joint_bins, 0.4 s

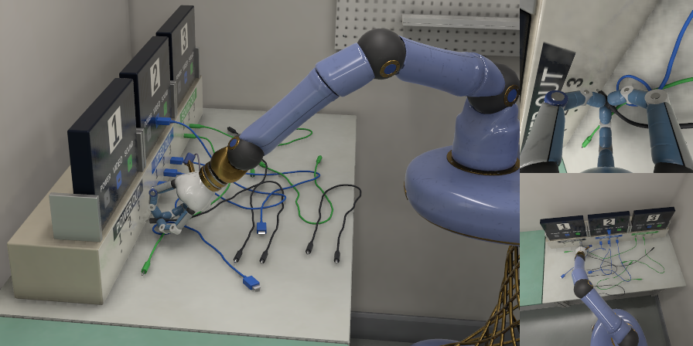R joints -40 63 -26 78 101 -4 114, 752 224 837, 74 -1 -67, -67 0 -74, 8, tips 0 -10 130, 11 4 131, -12 5 132. Torso joints 524. Base. Camera 373 1686 1645, 10 -90 -42, -99 -11 1

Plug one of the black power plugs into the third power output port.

128 128 129 128 89 127 168 0 128 128 128 129 128 129 127 128 128 127 128 128 128
